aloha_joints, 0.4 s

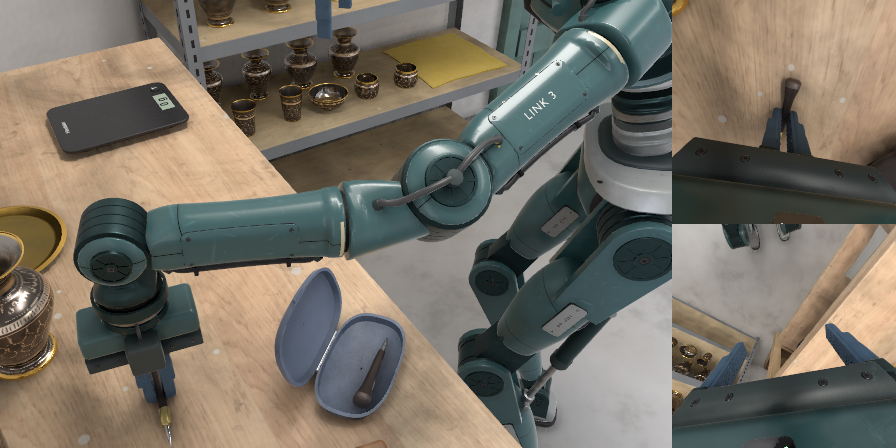R joints 97 7 -81 83 -84 100 -103, 442 36 211, 0 0 -100, 0 100 0, 110. L joints 54 51 -27 39 -129 92 -80, 488 609 15, 0 0 -100, -82 -58 0, 10. Torso joints 429. Camera 183 968 594, 21 -74 -64, -97 -26 -1
[0.950, 0.898, -0.472, 0.681, -2.254, 1.614, -1.399, 0.09, 1.688, 0.124, -1.417, 1.453, -1.474, 1.751, -1.795, 1.00, 0.429]

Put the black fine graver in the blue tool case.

[0.996, 0.937, -0.482, 0.751, -2.240, 1.699, -1.399, 0.00, 1.688, 0.124, -1.417, 1.453, -1.474, 1.750, -1.795, 1.00, 0.430]
